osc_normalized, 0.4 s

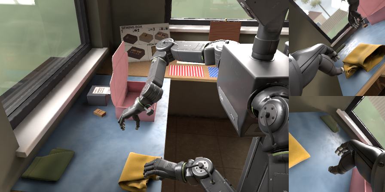R 474 -145 105, 0 1 -100, 100 -5 0, 46, tips 13 10 104, 18 69 105, 3 69 105, -11 69 102, -23 71 92. L 383 100 91, 45 -21 -87, -78 37 -50, 29, tips 13 -19 104, 18 -59 106, 4 -60 105, -11 -60 102, -23 -62 92. Base. Camera 422 642 753, -1 -85 -52, -100 2 -1

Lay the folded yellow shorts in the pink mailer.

[0.027, 0.320, -0.056, 0.006, 0.002, -0.089, -0.14, 0.000, 0.000, 0.000, 0.000, 0.000, 0.000, 0.000, 0.000, 0.000, 0.000, 0.000, 0.000, 0.000, 0.000, 0.000, 0.263, 0.157, 0.055, 0.085, 0.158, -0.147, 0.29, 0.000, 0.000, 0.000, 0.000, 0.000, 0.000, 0.000, 0.000, 0.000, 0.000, 0.000, 0.000, 0.000, 0.000, 0.000, 0.000, 0.000, 0.000]
